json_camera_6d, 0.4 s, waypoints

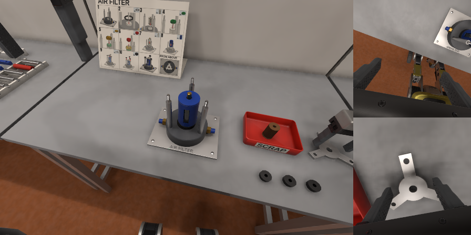R 473 82 452, 0 64 76, 97 18 -15, 74. L -204 -107 236, 0 64 77, 100 7 -6, 110. Base. Head 5 50. Camera 426, 0 -64 -77
{"right": {"position": [0.473, 0.082, 0.452], "rotation": [0.228, -0.744, 0.628, 0.974, 0.175, -0.145], "gripper": 0.074}, "left": {"position": [-0.204, -0.107, 0.236], "rotation": [0.086, -0.763, 0.640, 0.996, 0.066, -0.056], "gripper": 0.110}, "base": [0.000, 0.000, 0.000], "head": [0.086, 0.873]}

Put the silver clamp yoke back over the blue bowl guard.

{"right": {"position": [0.473, 0.090, 0.462], "rotation": [0.229, -0.745, 0.627, 0.973, 0.177, -0.145], "gripper": 0.074}, "left": {"position": [-0.204, -0.107, 0.235], "rotation": [0.086, -0.763, 0.640, 0.996, 0.066, -0.056], "gripper": 0.110}, "base": [0.000, 0.000, 0.000], "head": [0.086, 0.871]}
